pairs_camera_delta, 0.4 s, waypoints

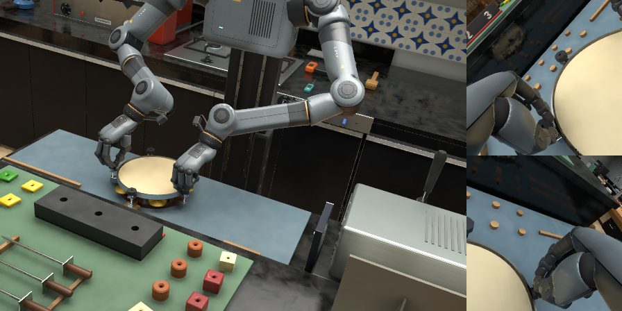R -340 19 1396, -16 88 45, -79 16 -59, 0, tips 22 43 120, 24 56 122, 6 61 124, -14 43 56. L -136 90 1348, -16 88 45, 63 -26 73, 0, tips 19 -33 123, 24 -55 122, 6 -45 63, -13 -42 57. Base. Camera 815, 14 -87 -48

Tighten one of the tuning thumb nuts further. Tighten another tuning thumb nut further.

R: position x=-1 y=+2 z=+2 rotation rx=+1.0 ry=-0.3 rz=+0.0 thumb thumb_x=-3 thumb_y=+9 thumb_z=-4 index index_x=+0 index_y=-4 index_z=-1 middle middle_x=+0 middle_y=-10 middle_z=-3 ring ring_x=+0 ring_y=+0 ring_z=+0 | L: position x=+1 y=+1 z=-2 rotation rx=-0.2 ry=+0.3 rz=-0.3 grip=-1 thumb thumb_x=+1 thumb_y=-25 thumb_z=-10 index index_x=-1 index_y=+18 index_z=-9 middle middle_x=+0 middle_y=+0 middle_z=+0 ring ring_x=+0 ring_y=-1 ring_z=-1 | base forward=+0 left=+0 turn_left=-0.1
